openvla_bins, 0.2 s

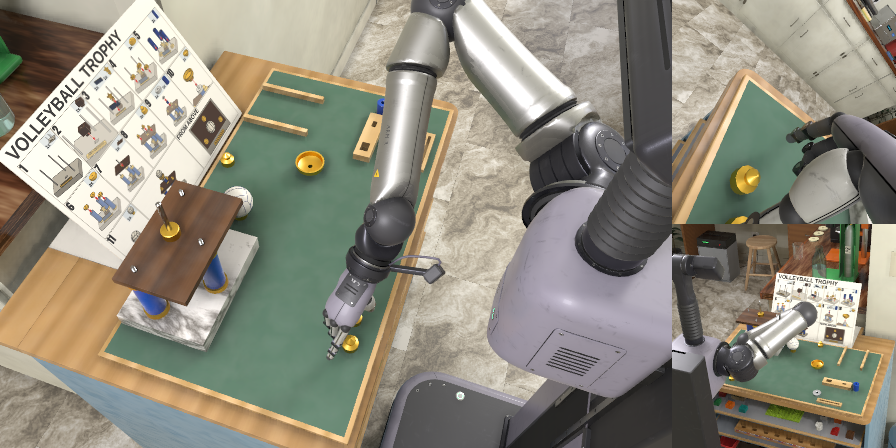R 23 162 860, 1 57 82, -63 64 -43, 60, tips 13 -10 103, 13 89 104, 5 36 64, -9 34 56. Base. Camera 866, -1 -56 -83

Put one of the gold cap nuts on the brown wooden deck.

128 128 128 128 128 128 183 128 133 129 127 126 129 128 128 128 128 128 128 128 128 128
